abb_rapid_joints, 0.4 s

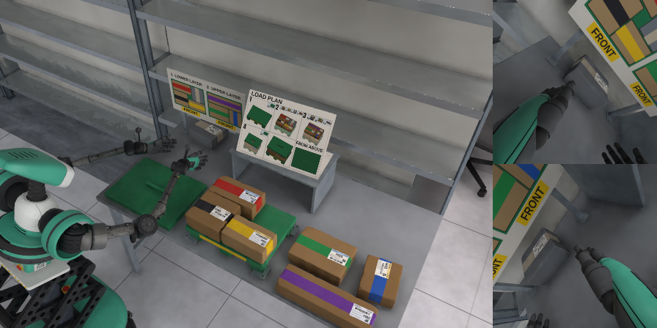R joints 83 23 -44 59 58 -43 96, 842 -111 106, 42 87 -27, 70 -50 -51, 30, tips 56 104 74, 27 144 97, 4 153 102, -18 145 98, -40 123 85. L joints 84 16 -58 60 43 -27 114, 830 -15 95, 40 -89 -20, -82 -45 36, 28, tips 56 -104 74, 26 -140 101, 4 -153 102, -18 -145 98, -40 -123 85. Torso joints 80. Base. Camera -258 -1412 1643, 55 46 -70, 62 -79 -3
T_ROB_R: MoveAbsJ [82.6,23.3,-43.6,58.8,58.1,-43.5,96.1], vmax, fine, tool0;
T_ROB_R: g_MoveTo 29.9;
T_ROB_R: Set_thumb [55.6,103.6,74.4];
T_ROB_R: Set_index [27.0,143.6,96.7];
T_ROB_R: Set_middle [4.3,153.5,102.1];
T_ROB_R: Set_ring [-17.7,145.1,97.6];
T_ROB_R: Set_little [-39.8,123.1,85.0];
T_ROB_L: MoveAbsJ [83.7,16.1,-58.2,59.6,42.9,-27.3,113.6], vmax, fine, tool0;
T_ROB_L: g_MoveTo 28.3;
T_ROB_L: Set_thumb [55.7,-103.6,74.3];
T_ROB_L: Set_index [26.2,-140.3,100.9];
T_ROB_L: Set_middle [4.4,-153.4,101.6];
T_ROB_L: Set_ring [-17.5,-145.1,97.5];
T_ROB_L: Set_little [-39.9,-122.8,85.1];
Set_torso [79.9];
Set_base [0.0,0.0,0.0];

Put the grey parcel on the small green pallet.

T_ROB_R: MoveAbsJ [82.7,23.1,-43.6,58.4,58.2,-43.4,95.9], vmax, fine, tool0;
T_ROB_R: g_MoveTo 29.8;
T_ROB_R: Set_thumb [56.2,103.5,74.6];
T_ROB_R: Set_ring [-17.6,145.1,97.6];
T_ROB_R: Set_little [-39.9,123.3,84.7];
T_ROB_L: MoveAbsJ [83.8,16.0,-58.2,59.4,43.2,-27.2,113.4], vmax, fine, tool0;
T_ROB_L: g_MoveTo 28.6;
T_ROB_L: Set_thumb [56.3,-103.5,74.5];
T_ROB_L: Set_index [26.6,-143.6,96.7];
T_ROB_L: Set_ring [-17.5,-145.1,97.4];
T_ROB_L: Set_little [-39.9,-122.4,85.2];
Set_base [44.9,-1.4,0.5];
